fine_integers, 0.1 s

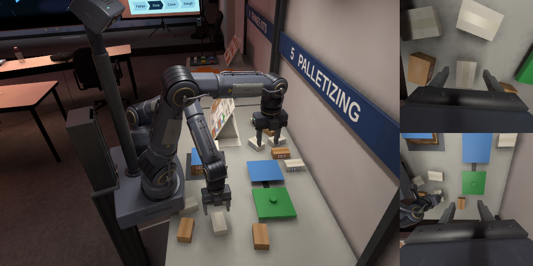R 468 -278 361, 0 0 -100, 97 -24 0, 53. L 254 -280 77, 0 0 -100, 98 -19 0, 82. Base. Camera 21 -894 919, 24 79 -57, 94 -34 -7
46764,-27783,36057,24697,19363,-43,5265,25372,-27985,7678,24241,19974,7,8180,0,0,0

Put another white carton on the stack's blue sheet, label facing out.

46766,-27784,36059,24698,19365,-40,5265,25394,-27943,6257,24243,19974,10,8180,10,4,1
